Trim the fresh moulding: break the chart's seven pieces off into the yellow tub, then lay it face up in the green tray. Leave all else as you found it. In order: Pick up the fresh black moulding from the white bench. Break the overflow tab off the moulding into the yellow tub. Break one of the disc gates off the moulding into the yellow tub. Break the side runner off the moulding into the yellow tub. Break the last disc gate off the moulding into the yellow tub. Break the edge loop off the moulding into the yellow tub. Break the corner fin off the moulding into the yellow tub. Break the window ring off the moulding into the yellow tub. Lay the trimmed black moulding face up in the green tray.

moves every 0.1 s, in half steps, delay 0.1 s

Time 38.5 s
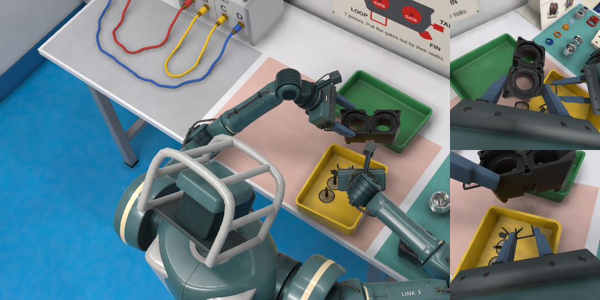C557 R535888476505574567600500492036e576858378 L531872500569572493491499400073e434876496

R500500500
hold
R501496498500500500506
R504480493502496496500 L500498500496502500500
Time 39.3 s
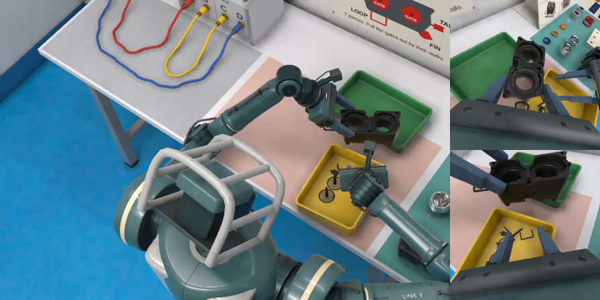C557 R536882474504572569600494500050e577854374 L531871499568572487488493401073e434875496

R508472489510472481500 L488496496481508506500
R509472487510472481500 L488496496479510505500
R509474487510472481500 L488496496479510505500
R508474489509472480500 L488498496481510506500
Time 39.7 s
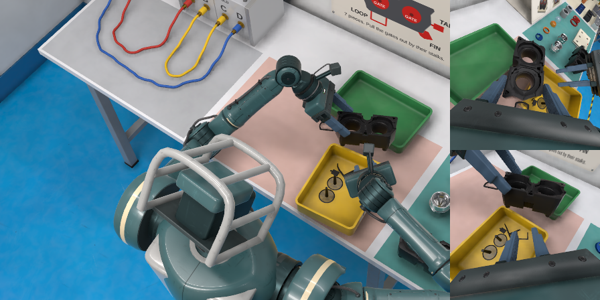C557 R536876472499567574597481518028e578850366 L528871498564572474483480404073e435874496

R509474491509472480500 L488496496481510506500
R509476491510472481500 L488496496478508507500
R509478491509472482500 L491496495478508507500
R507478490509470482500 L490496497479510505500
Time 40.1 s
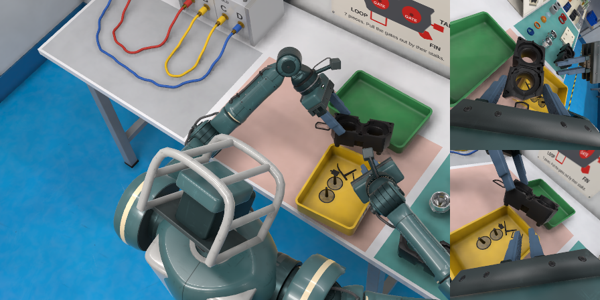C557 R538870470493563578587465536016e577848358 L526871497558570458477464409073e437872496

R506478492510470481500 L488494496481510506500
R506480494510472481500 L488496496481510506500
R506482494510472481500 L490496497479508505500
R506486497509472480500 L490496497479508505500
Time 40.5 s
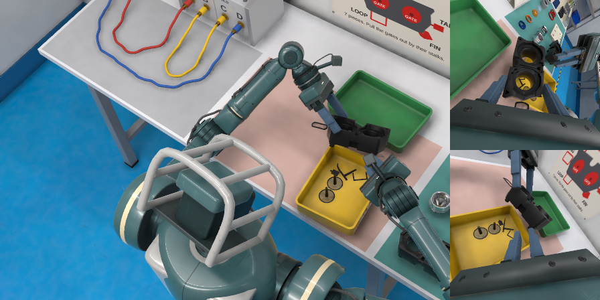C557 R539866467484558580571450550016e576846352 L523870496550565443473450418073e440870496

R505490496509472480500 L488494496481510506500e506484506
R504492497510470481500 L488494496478510507500e500478509
R501494498510472481500 L488496498481508506500e502480510
R499498502508478484500 L489498499486506504500e498486508
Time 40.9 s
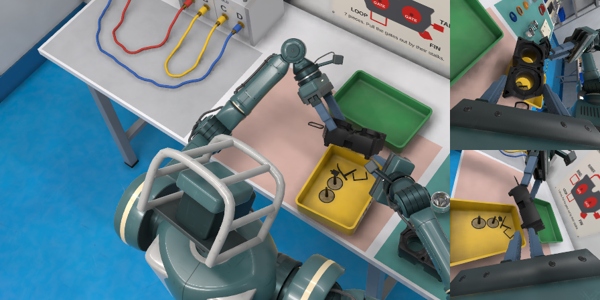C557 R539863466475555579548436560016e576845349 L521869495542556429470434431073e441867496

R498502504507482488500 L494498499492504502500e497490505
L497498501
L500498500498500499500
L500498500498500499500
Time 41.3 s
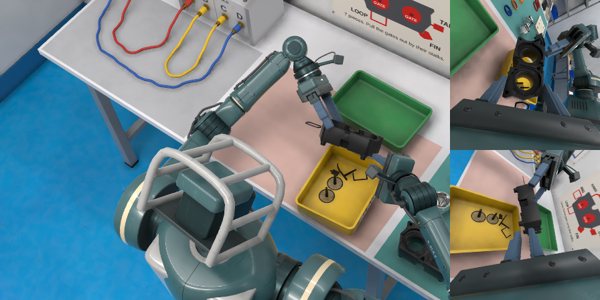C557 R539863466469554578533429562016e576845349 L519869495538552424470429436073e441865497

hold
R499502502
R495512513 L500500500
R490520524502502501500
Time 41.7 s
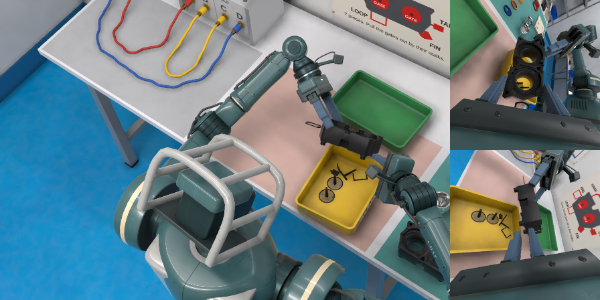C557 R539863466469554578533429562016e576846349 L519868495538552423470429437073e441865497

R489518526
R492512519
R496506512500502500500
R497504505
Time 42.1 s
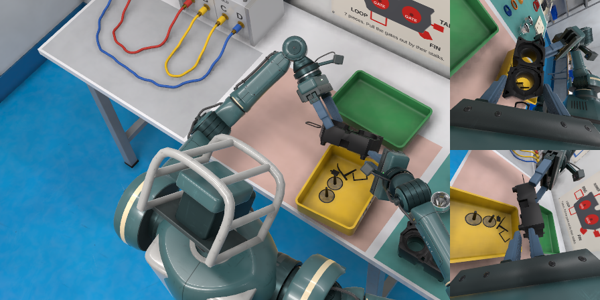C557 R537866471470553579534429561016e577848355 L519869495538552423470429437073e441865497

hold
hold
hold
R500500500500500500484
hold
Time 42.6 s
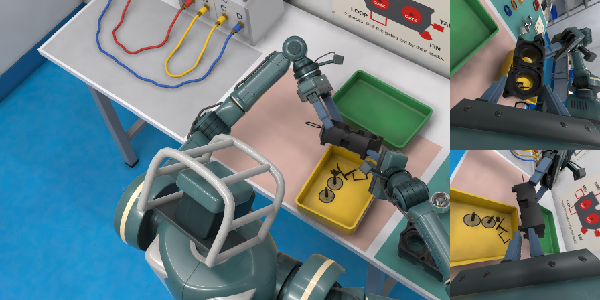C557 R536867472470554579535429561016e577848355 L519869495538552423470429437073e441865497

hold
hold
hold
hold
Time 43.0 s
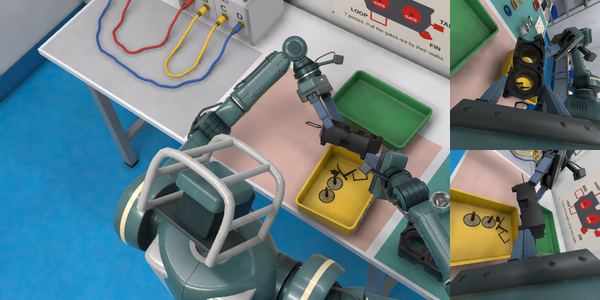C557 R536867472470554579535429561000e577848355 L519869495538552423470429437073e441865497

R499496502
R494490506
R489484508
R488480510e503490515
R493488505
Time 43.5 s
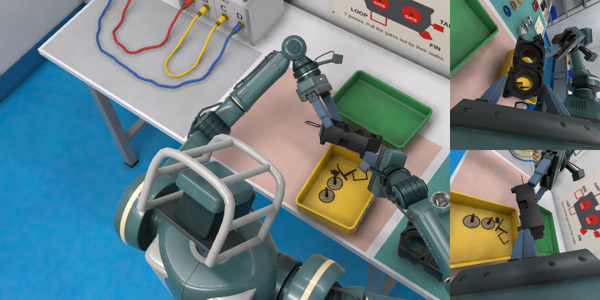C557 R535865473471554579535429561000e577848357 L519868495538551423469429437073e441865497

R495494502
hold
hold
hold
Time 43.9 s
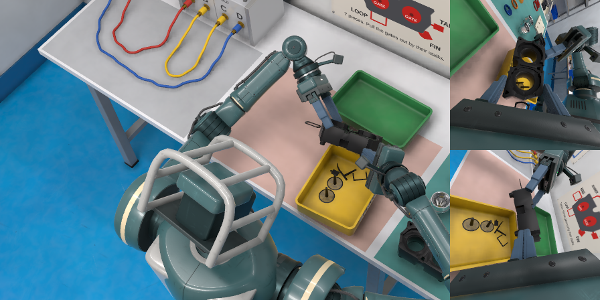C557 R535863473471554579535429561000e578846358 L519869495538552423470429437073e441865497

R498508483495500502500
R496520469489502503500
R495540470485506503500
R492562480478508502500
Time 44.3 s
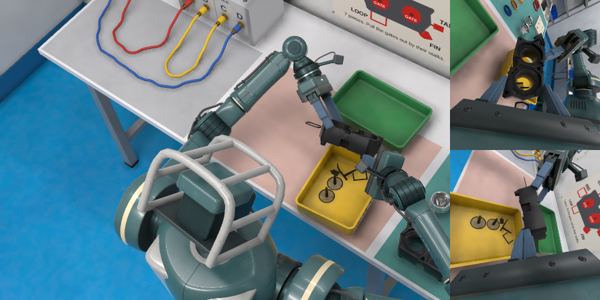C557 R534866469471557577537433564000e577846355 L519869495538552423469429437073e441865497

R490572488478506504500
R491572495480506503500
R494566499483506502500
R495550502488504501500
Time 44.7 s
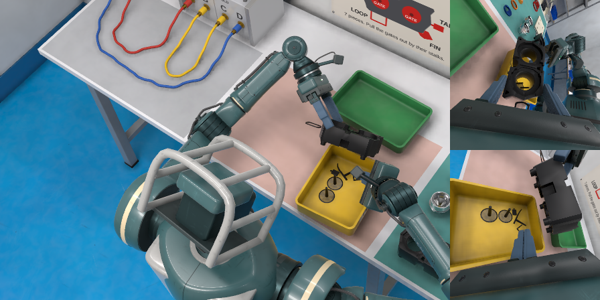C557 R532882467473568568542444572000e577849357 L519869495538552423470429437073e441865497

R497528501493502501500
R498508499
hold
R500500500
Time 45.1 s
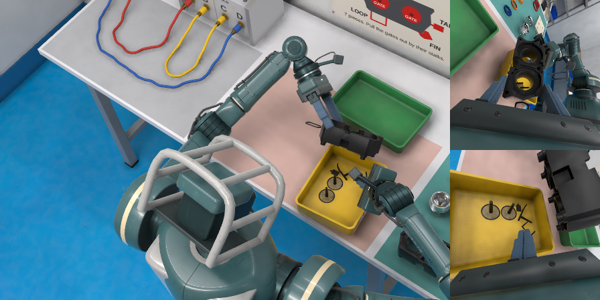C557 R532887467474571566543448574000e578851360 L519869495538552423470429437073e441865497

R500500500500500500514
R500500500500500500509
hold
hold
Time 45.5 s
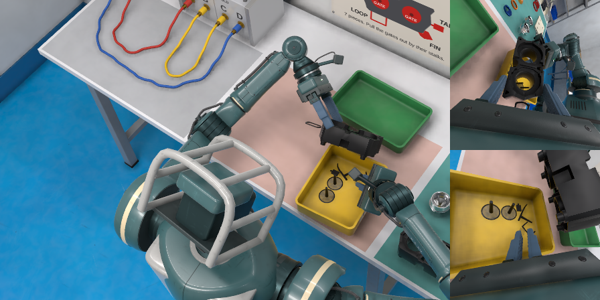C557 R532887467474571566543448574012e578851360 L519869495538552423470429437073e441865497

hold
hold
hold
hold
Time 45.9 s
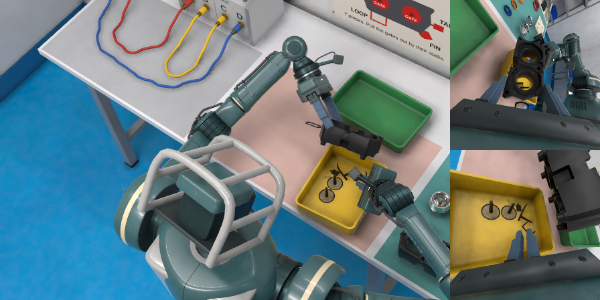C557 R532887467474571566543448574008e578851360 L519869495538552423470429437073e441865497

R500496500501500498508
R495474504504498497500 L504500505500496500500
R489450512506498494500 L510502510501492498500
R478434533510496485500 L520504522504486497500
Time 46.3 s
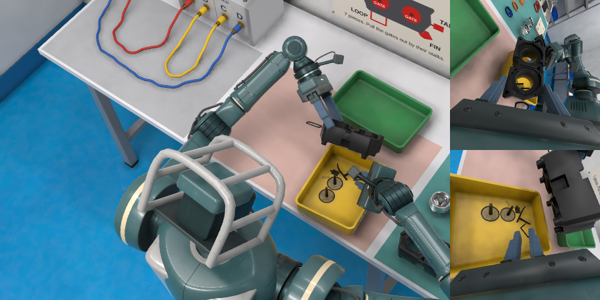C557 R532885468474570566542446573016e578850360 L520869495539552424470429436073e441865497

R469430554514492478500e504482570 L526504532506482497500
R466436568516492479500e500480586 L530504534506480497500
R465444574516492479500e493480589 L529506531506478497500
R466456581517492477500e486486594 L531508532505478498500
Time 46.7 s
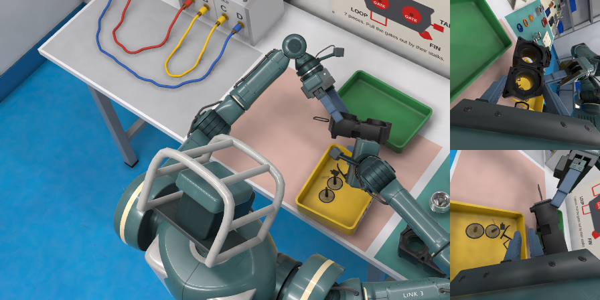C557 R525870480481566572529433569016e578846374 L526870502550554433479433429073e441863498

R468464582518492478500 L528502533506480497500
R473484572514494482500 L523506526504484497500
R483494557509496487500 L514498516504488497500
R491502529 L506498506
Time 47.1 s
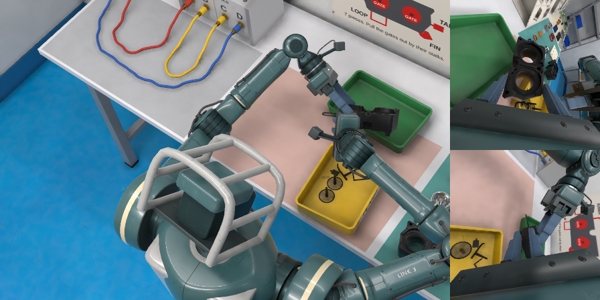C557 R518863497486561578514423562016e575844393 L531871508560556443488436424073e441863498

R498502508
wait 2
R500500500
hold
R497508510
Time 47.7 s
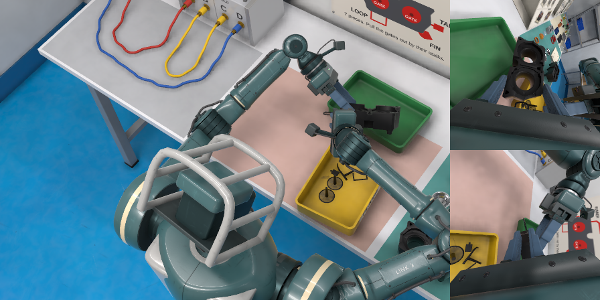C557 R518863499487560579513422561016e573844397 L532871508561556444489436424073e441863498

R490522527
R487534541
R490534544
R495528536
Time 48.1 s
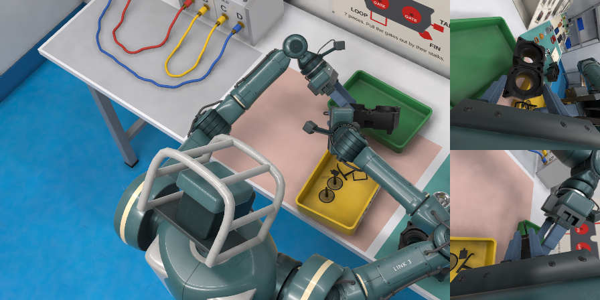C557 R516868505487560579513422561016e571847401 L532871508561556444489436424073e441863498

R499516524
R501510516
R499506511
R497504505
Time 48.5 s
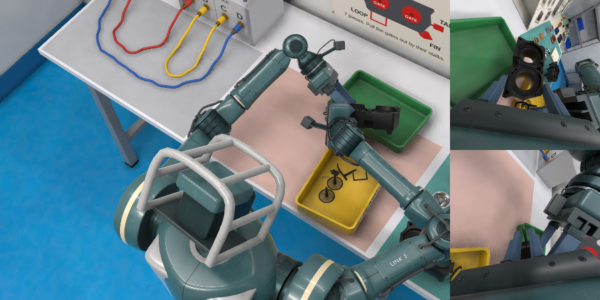C557 R516872511487560579513422561016e569849406 L532871508561556444489436424073e441863498

hold
hold
R501500498500500500484
hold
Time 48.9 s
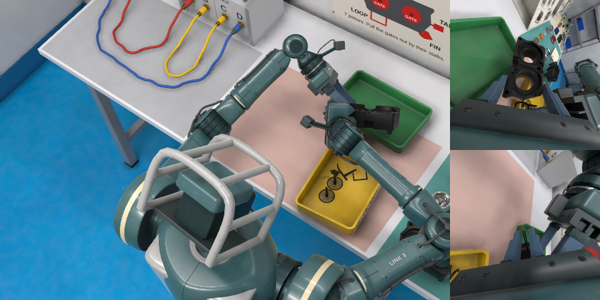C557 R515872512487560579513422561016e569849406 L532871508561556444489436424073e441863498

hold
hold
R499498502
R500494504
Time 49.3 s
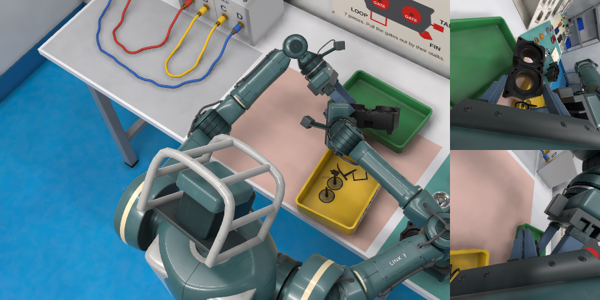C557 R515873511487560579513422562001e569849406 L532871508561556444489436424073e441863498

R499488506
R500486509
R498484512
hold
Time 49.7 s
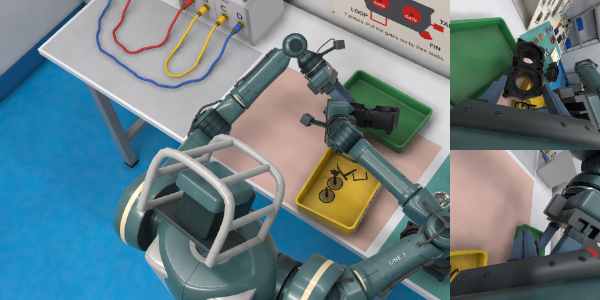C557 R515871512487560579513423562001e568849407 L532871508561556444489436424073e441862498

hold
hold
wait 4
R500502500
hold
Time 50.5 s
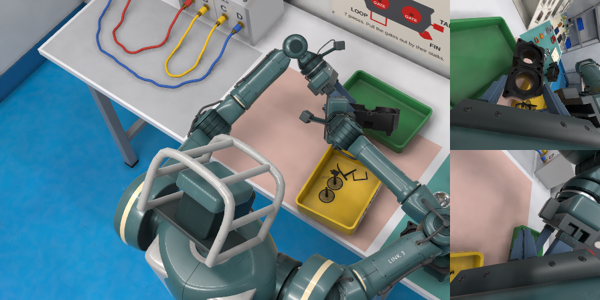C557 R515870513487560579513422562001e568848408 L532871508561556444489436424073e441863498

hold
hold
R494490477
R489484453
R492488434499500502500
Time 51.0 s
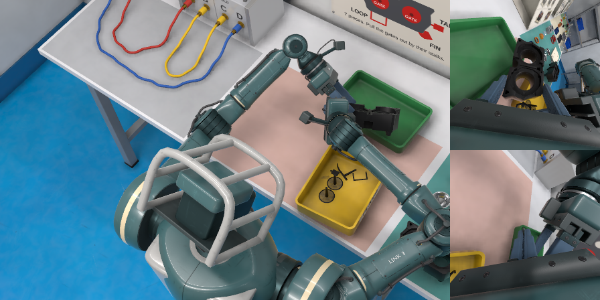C557 R514870512487560579513422562001e568848407 L532871508561556444489436424073e441863498

R503500422496504507500
R513514416491508513500e528502434
R522528416487512520500e525504427
R525542423485514524500
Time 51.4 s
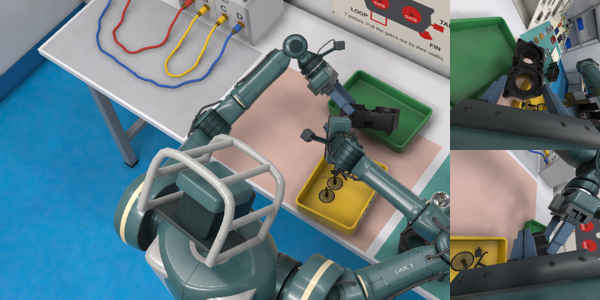C557 R515869495486562577519425563001e574848395 L532871508561556444489436424073e441863498

R525550427483514523500
R527554433483514523500
R526554439483512523500
R521548452487510520500
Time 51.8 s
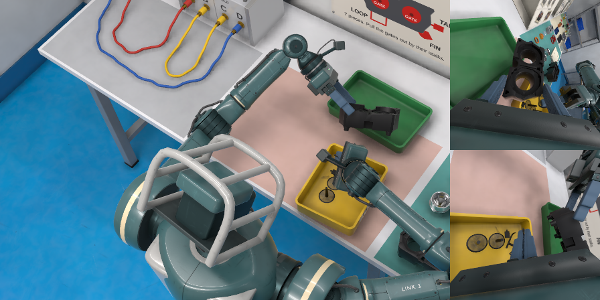C557 R521879479483567572538437568001e577851379 L532871508561556444489436424073e441863498

R514538469490510515500
R507522483
hold
hold
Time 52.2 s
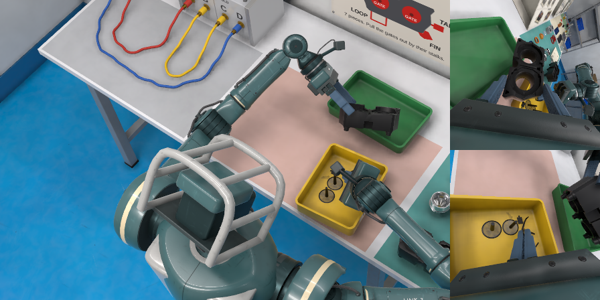C557 R524887472480570568549447569001e578853369 L532871508561556444489436424073e441863498

hold
hold
R500500500500500500514
R500500500500500500512
hold
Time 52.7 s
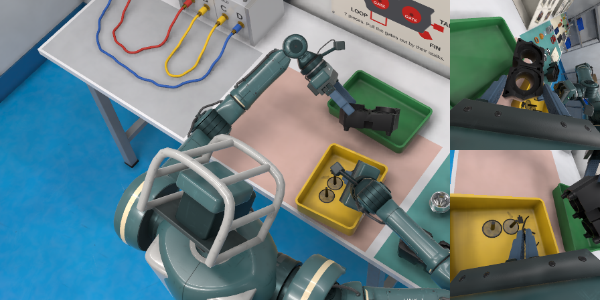C557 R524887472480571568549447569009e578853369 L532871508561556444489436424073e441863498

hold
R500498500500500500506 L502500501501500498500
R504482493 L505498507509502496500
R511464483499500502500 L508496515519504494500
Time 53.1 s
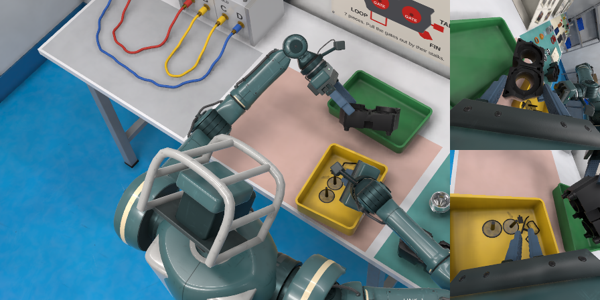C557 R524887472480571568549447569018e578853369 L532871508561557445488437423073e441863498

R519458469493500512500 L512496524525506491500
R523460458489500521540 L514498530531506489500
R525462452488500527540 L514500533531506489500
R527466449487500529540 L513502532532508487500
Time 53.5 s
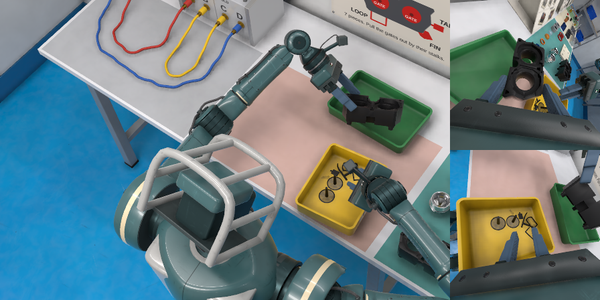C557 R528878464472572564555457572033e578849361 L535871515563563454481455413073e443859498

R533470447487500529538 L514504530533508488500
R534472445485500528500 L514504530532506490500
R534470445485500528500 L513506527531506489500
R529470450488498527500 L511508526531506489500
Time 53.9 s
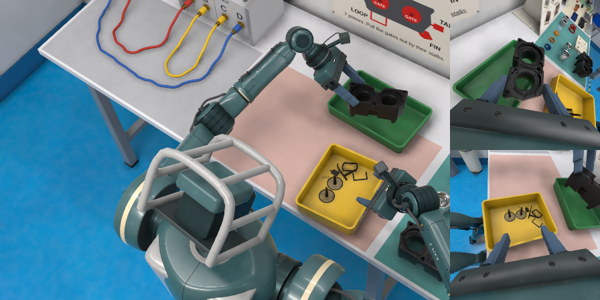C557 R535871452457570557562477575069e575845347 L538872522566567467473480406073e444856498

R521478466491498520500 L508510523525506491500
R510488485494500511500 L507512517517504493500
R503496495 L504508509509502496500
R500498500499500502500
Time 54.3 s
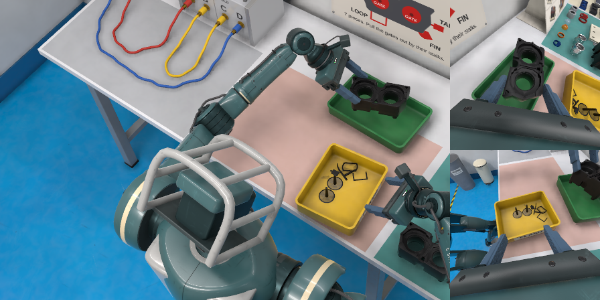C557 R539867446448567553564489576075e573843340 L540874526569568475469497405073e444857498

hold
R500500500
L500504500
L504530502
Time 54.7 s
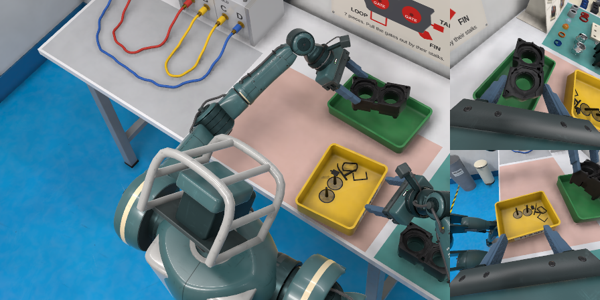C557 R539866446448567553564490576075e573843341 L540874527569568476468498405073e444857498

L505554503499500497500
L504554502
L501540503
L499524502
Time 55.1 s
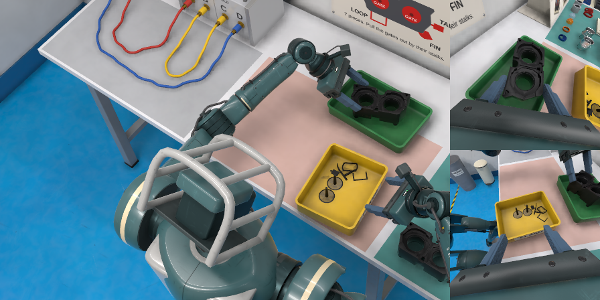C557 R539867446448567553564490576075e573843340 L541884527570567475468498405073e444861497

L500514500
L500506500
hold
hold
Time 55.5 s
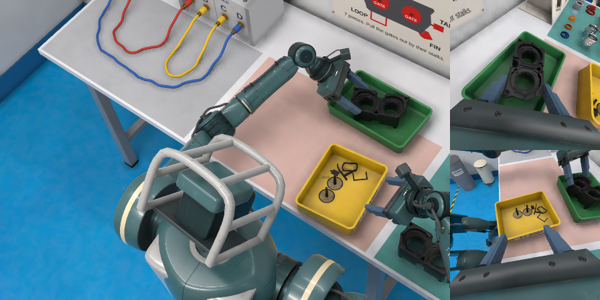C557 R539866446448567553564490576075e573843340 L541887527570567476468498405073e444863496

L500500500500500500514
L500500500500500500511
hold
hold
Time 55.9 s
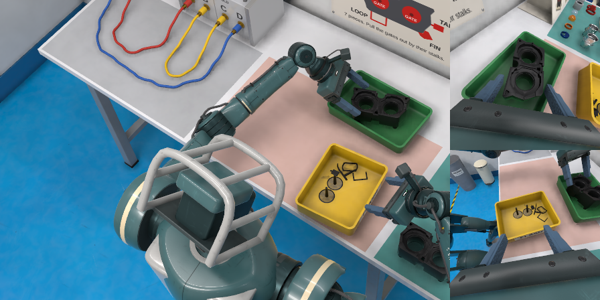C557 R539866446448567553564490576075e573843340 L541887527570568476468499405084e444863496

L492488502498500499508
L481468506e481490515
L469448511
L461434513
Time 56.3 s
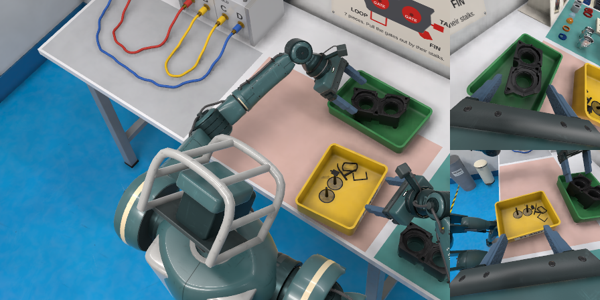C557 R539867446448567553564490576075e573844340 L539884528570567475468498405092e442862498

L456428515
L452430518
L455438517
L464450513
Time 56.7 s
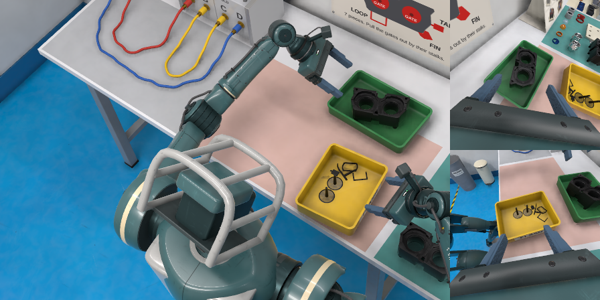C557 R539866446448567553564490576075e573844340 L530869531570567476469498405092e436858502

L477466508
L491486504
hold
hold
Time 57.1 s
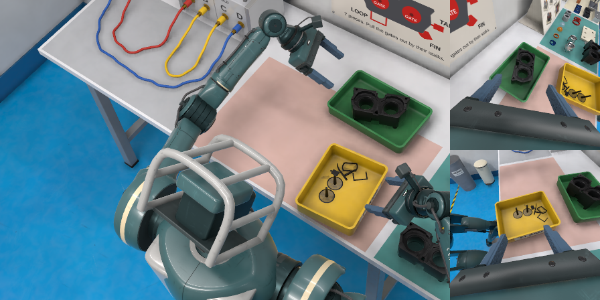C557 R539866446448567553564490576075e573844340 L524861533570567475468498405092e433854504

hold
L500500500
hold
hold
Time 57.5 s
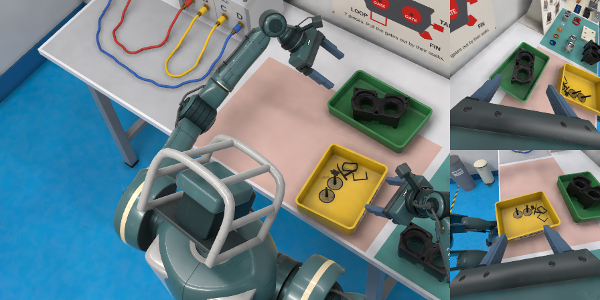C557 R539866446448567553564490576075e573844340 L524861533570567475468498405092e433854504

hold
hold
hold
hold
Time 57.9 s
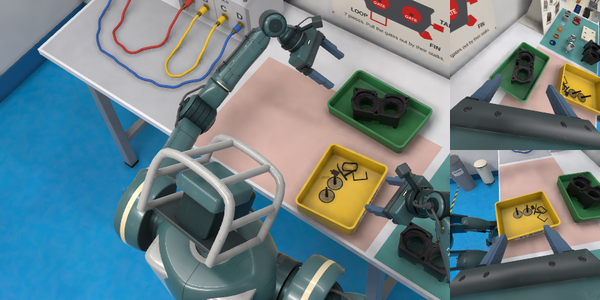C557 R539866446448567553564490576075e573844340 L524861533570567475468498405092e433854504

done
